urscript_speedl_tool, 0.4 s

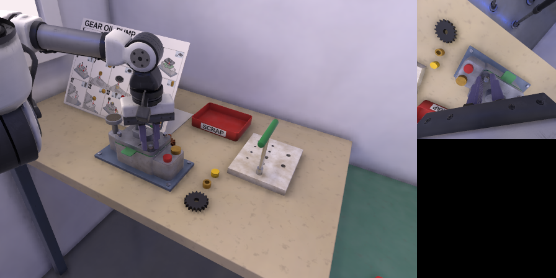R -111 417 551, 0 100 0, -95 0 -31, 17. Base. Camera 517, 4 58 81, 100 -7 0

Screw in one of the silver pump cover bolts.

speedl(in_tool([0.001, -0.001, -0.001, 0.00, -0.01, -1.97]), a=5)
rq_move(216)
set_base([0.000, 0.000, 0.000])
